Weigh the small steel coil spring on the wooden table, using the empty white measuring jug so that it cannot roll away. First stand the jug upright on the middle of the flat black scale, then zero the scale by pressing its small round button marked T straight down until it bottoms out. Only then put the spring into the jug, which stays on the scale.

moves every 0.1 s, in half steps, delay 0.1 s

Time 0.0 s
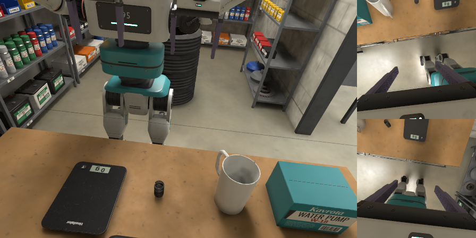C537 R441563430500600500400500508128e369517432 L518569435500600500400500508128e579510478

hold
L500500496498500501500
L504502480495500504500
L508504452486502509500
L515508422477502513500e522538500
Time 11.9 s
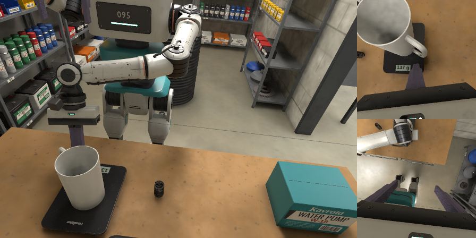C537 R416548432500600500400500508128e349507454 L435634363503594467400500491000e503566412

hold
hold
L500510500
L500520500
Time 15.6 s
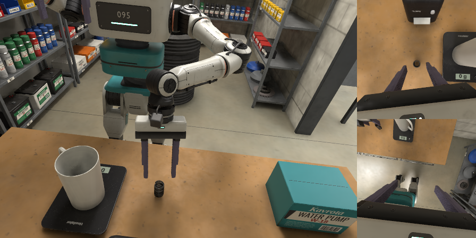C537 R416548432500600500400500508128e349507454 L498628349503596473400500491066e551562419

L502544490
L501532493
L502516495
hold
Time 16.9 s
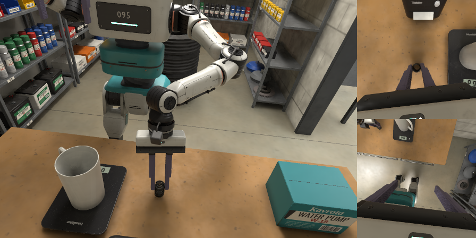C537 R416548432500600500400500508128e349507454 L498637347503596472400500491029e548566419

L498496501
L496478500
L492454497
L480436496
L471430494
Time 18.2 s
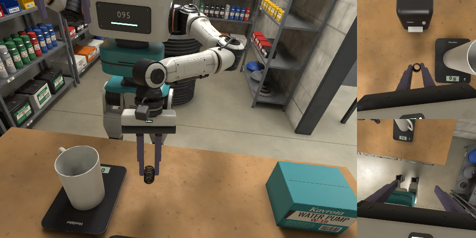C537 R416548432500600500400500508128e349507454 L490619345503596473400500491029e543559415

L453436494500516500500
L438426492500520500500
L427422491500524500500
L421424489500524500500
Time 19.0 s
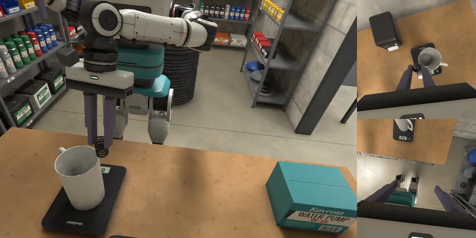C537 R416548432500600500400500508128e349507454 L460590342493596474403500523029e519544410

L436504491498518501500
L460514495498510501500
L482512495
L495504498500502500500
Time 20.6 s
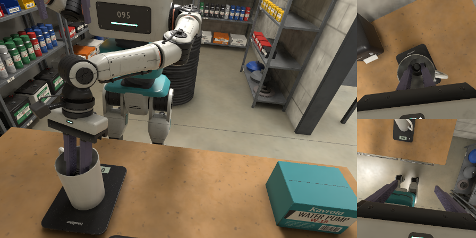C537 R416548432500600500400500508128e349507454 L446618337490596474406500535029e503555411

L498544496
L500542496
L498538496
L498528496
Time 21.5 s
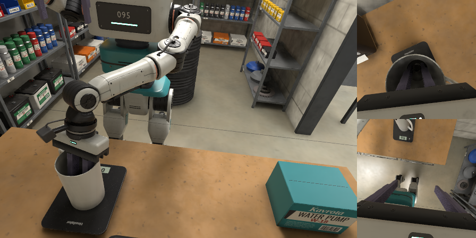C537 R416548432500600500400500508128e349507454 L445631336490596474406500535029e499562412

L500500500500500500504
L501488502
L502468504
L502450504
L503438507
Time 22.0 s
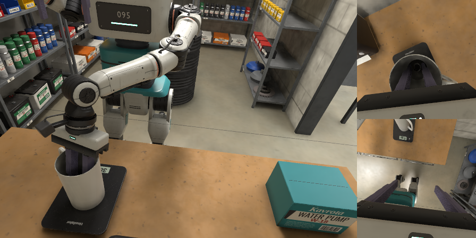C537 R416548432500600500400500508128e349507454 L446626336490596474406500535033e500560411

L503428507e511472495
L502422508
L505416511
L506408517
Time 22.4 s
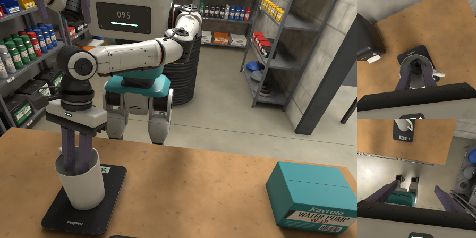C537 R416548432500600500400500508128e349507454 L446610338490596474406500535033e503554411

L510412531500500500532
L518424551
L523436562502500499540
L523444562502500499540
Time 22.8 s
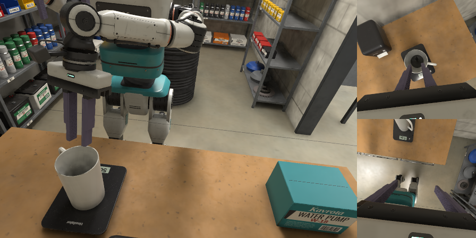C537 R416548432500600500400500508128e349507454 L449591347490596473406500535033e512545410

L518456551502500499540
L513472536503500501540
L508486521503500501529
L504496509502500499500
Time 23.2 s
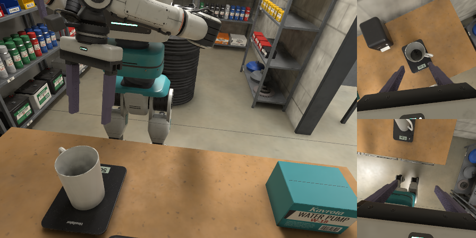C537 R416548432500600500400500508128e349507454 L453583356490596473406500535094e521541411

hold
hold
hold
hold
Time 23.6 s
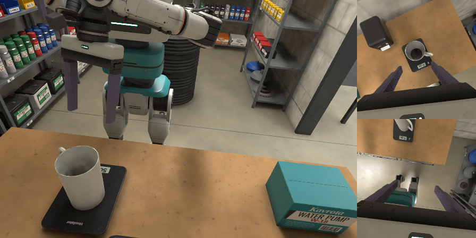C537 R416548432500600500400500508128e349507454 L454582357490596474406500535100e522541411

hold
hold
hold
hold
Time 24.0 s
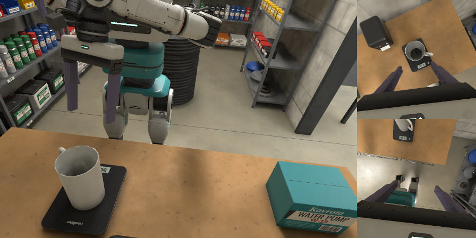C537 R416548432500600500400500508128e349507454 L454582357490596474406500535100e522541411

hold
hold
hold
hold
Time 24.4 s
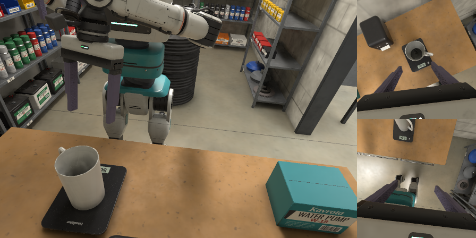C537 R416548432500600500400500508128e349507454 L454582357490596474406500535100e522541411

done
